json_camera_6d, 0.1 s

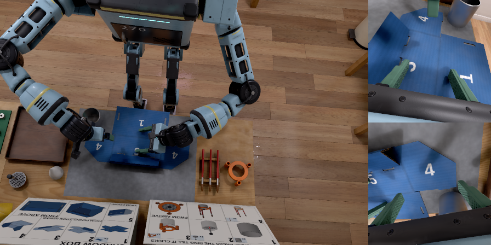R -345 59 1183, 7 19 98, -99 -7 8, 110. L -181 75 1234, -83 13 55, 9 -93 35, 80. Base. Camera 1212, 8 -35 -94
{"right": {"position": [-0.345, 0.059, 1.183], "rotation": [-0.081, 0.980, -0.183, -0.995, -0.067, 0.080], "gripper": 0.110}, "left": {"position": [-0.181, 0.075, 1.234], "rotation": [-0.556, -0.343, -0.757, 0.093, -0.931, 0.353], "gripper": 0.080}, "base": [0.000, 0.000, 0.000]}

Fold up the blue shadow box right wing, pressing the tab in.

{"right": {"position": [-0.351, 0.062, 1.197], "rotation": [-0.089, 0.954, -0.286, -0.996, -0.079, 0.047], "gripper": 0.109}, "left": {"position": [-0.180, 0.077, 1.244], "rotation": [-0.572, -0.338, -0.747, 0.094, -0.932, 0.350], "gripper": 0.080}, "base": [0.000, 0.000, 0.000]}
